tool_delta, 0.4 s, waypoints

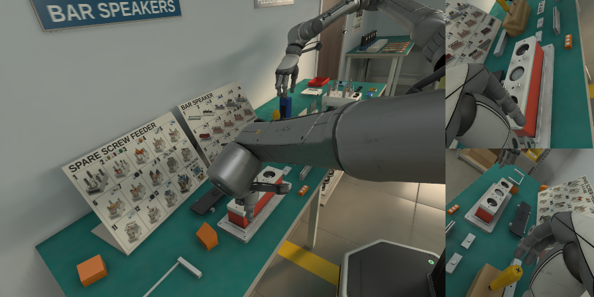R 240 304 964, 0 100 0, -69 0 -73, 61, tips 12 12 134, 26 89 135, 7 89 135, -11 43 72. L 23 441 445, 0 100 0, -13 0 -99, 7, tips 16 -34 135, 17 -67 135, 7 -47 80, -11 -43 71. Base. Camera 565, -5 49 87, 99 11 0

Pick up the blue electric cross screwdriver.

R470471527500500491499t500501500i500500500m500500500r500500500 L500500500500500500500t500500500i500501501m500500500r500500500 B500500500
